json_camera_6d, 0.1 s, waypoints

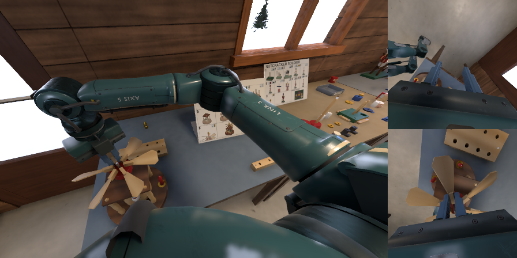R -238 92 384, 0 72 70, 65 -53 55, 12. L -543 167 208, 1 73 69, -73 -47 50, 51. Base. Head -20 43. Camera 549, 0 -73 -69
{"right": {"position": [-0.238, 0.092, 0.384], "rotation": [-0.762, -0.451, 0.464, 0.647, -0.530, 0.548], "gripper": 0.012}, "left": {"position": [-0.543, 0.167, 0.208], "rotation": [-0.683, 0.505, -0.528, -0.731, -0.466, 0.499], "gripper": 0.051}, "base": [0.000, 0.000, 0.000], "head": [-0.350, 0.758]}

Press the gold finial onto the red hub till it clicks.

{"right": {"position": [-0.238, 0.092, 0.384], "rotation": [-0.772, -0.446, 0.453, 0.636, -0.540, 0.552], "gripper": 0.012}, "left": {"position": [-0.543, 0.167, 0.207], "rotation": [-0.683, 0.501, -0.532, -0.730, -0.464, 0.501], "gripper": 0.051}, "base": [0.000, 0.000, -0.001], "head": [-0.353, 0.758]}
